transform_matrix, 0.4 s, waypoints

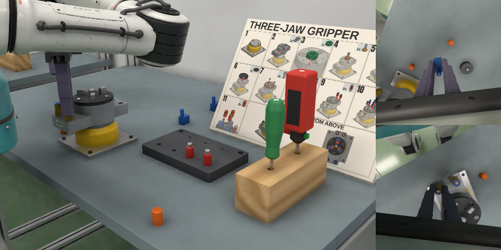R 258 42 113, -2 1 -100, 34 94 0, 16. L 302 298 148, 2 1 -100, 59 81 2, 17. Base. Camera 53 -853 414, 46 81 -37, 86 -50 -3
right matrix: -0.940 0.341 -0.017 0.258 0.341 0.940 0.006 0.042 0.018 -0.001 -1.000 0.113; gripper: 0.016
left matrix: -0.807 0.590 0.018 0.302 0.590 0.807 0.007 0.298 -0.011 0.016 -1.000 0.148; gripper: 0.017
base: 0.000 0.000 0.000

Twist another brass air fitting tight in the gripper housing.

right gripper: 0.031
left gripper: 0.000
